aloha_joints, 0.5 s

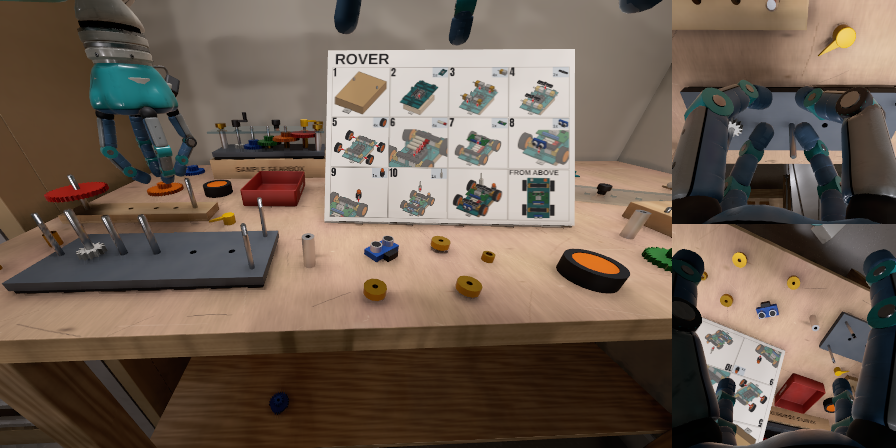R joints 93 17 -47 96 93 -115 8, 354 18 247, 0 0 -100, 0 100 0, 126, tips 0 -73 123, 72 0 123, 0 72 123, -72 0 123. L joints 49 80 -41 117 -90 94 24, 395 374 103, -1 0 -100, 92 -39 -1, 28, tips 0 20 123, 21 0 123, 0 -21 123, -21 0 123. Torso joints 404. Base. Head 19 29. Camera 163 30 202, 83 29 -48, 33 -94 0
[0.854, 1.397, -0.709, 2.037, -1.570, 1.644, 0.412, 0.22, 0.000, 0.020, 0.123, 0.021, 0.000, 0.123, 0.000, -0.021, 0.123, -0.021, 0.000, 0.123, 1.623, 0.295, -0.826, 1.673, 1.631, -2.011, 0.138, 1.00, 0.000, -0.073, 0.123, 0.072, 0.000, 0.123, 0.000, 0.072, 0.123, -0.072, 0.000, 0.123, 0.404, 0.000, 0.000, 0.000, 0.339, 0.504]

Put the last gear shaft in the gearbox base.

[0.922, 1.309, -0.745, 1.770, -1.624, 1.674, 0.227, 0.23, 0.000, 0.020, 0.123, 0.021, 0.000, 0.123, 0.000, -0.021, 0.123, -0.021, 0.000, 0.123, 1.623, 0.295, -0.826, 1.673, 1.632, -2.012, 0.139, 1.00, 0.000, -0.073, 0.123, 0.072, 0.000, 0.123, 0.000, 0.072, 0.123, -0.072, 0.000, 0.123, 0.404, 0.000, 0.000, 0.000, 0.339, 0.504]
